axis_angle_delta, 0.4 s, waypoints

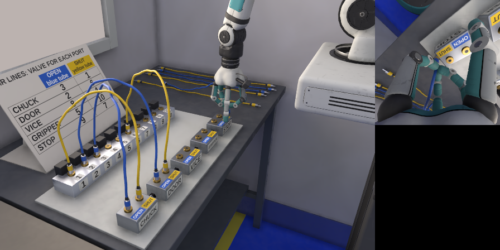R 439 -105 940, 1 0 -100, 100 1 1, 2, tips 0 -9 134, 89 -29 145, 6 5 131, -5 8 133, -89 -29 145. Base. Camera 54 900 1442, 42 -77 -47, -88 -47 -1

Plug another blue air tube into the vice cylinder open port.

position: 0.0 -0.4 0.8; rotation: 0.78 -0.24 -0.57 0.1; gripper: 0.0; thumb: 0.0 1.7 -1.6; index: 0.2 -0.1 -0.1; middle: -0.9 -0.8 -1.0; ring: 0.9 -1.4 -1.3; little: -0.2 -0.1 -0.1
base: 0.0 0.0 0.0
